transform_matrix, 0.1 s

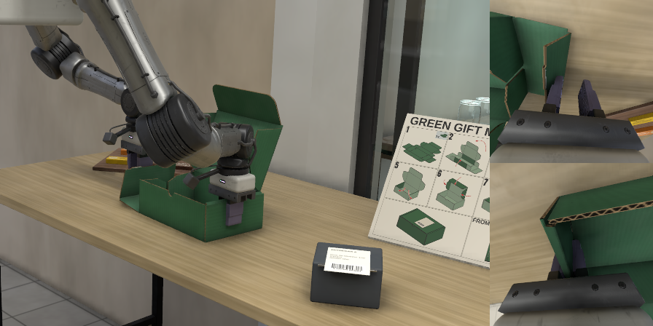R 389 -220 42, 0 0 -100, -16 99 0, 8. L 332 124 74, 0 1 -100, -15 99 0, 29. Base. Camera -422 -1491 532, 54 81 -24, 84 -54 4
right matrix: -0.988 -0.157 0.004 0.389 -0.157 0.988 -0.002 -0.220 -0.004 -0.002 -1.000 0.042; gripper: 0.008
left matrix: -0.988 -0.155 0.004 0.332 -0.155 0.988 0.005 0.124 -0.005 0.005 -1.000 0.074; gripper: 0.029
base: 0.000 0.000 0.000

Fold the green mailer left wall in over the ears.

right matrix: -0.988 -0.157 0.003 0.389 -0.157 0.988 -0.001 -0.219 -0.002 -0.001 -1.000 0.041; gripper: 0.000
left matrix: -0.988 -0.155 0.006 0.337 -0.155 0.987 -0.039 0.101 0.000 -0.040 -0.999 0.095; gripper: 0.069
